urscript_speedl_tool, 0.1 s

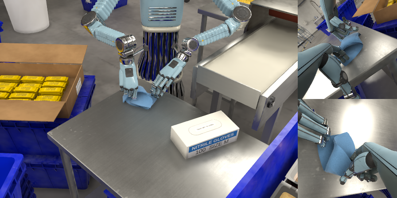R -81 834 1166, -14 75 64, 16 66 -73, 13, tips 17 63 127, 16 115 127, 7 69 81, -9 63 72, -20 60 63. L 73 855 1208, 0 100 8, 71 -6 70, 108, tips 16 -23 126, 25 -155 127, 6 -155 127, -11 -156 122, -28 -156 103. Camera 881, 0 61 79, 100 0 0

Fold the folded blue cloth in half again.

speedl(in_tool([-0.003, 0.001, -0.014, 0.00, 0.00, 0.00]), a=5) # right
rq_move(243) # right
set_thumb([0.000, 0.000, 0.000]) # right
set_index([0.000, 0.000, 0.000]) # right
set_middle([0.000, 0.000, 0.000]) # right
set_ring([0.000, 0.000, 0.000]) # right
set_little([0.000, 0.000, 0.000]) # right
speedl(in_tool([0.000, 0.000, 0.000, 0.00, 0.00, 0.00]), a=5) # left
rq_move(0) # left
set_thumb([0.000, 0.000, 0.000]) # left
set_index([0.000, 0.000, 0.000]) # left
set_middle([0.000, 0.000, 0.000]) # left
set_ring([0.000, 0.000, 0.000]) # left
set_little([0.000, 0.000, 0.000]) # left
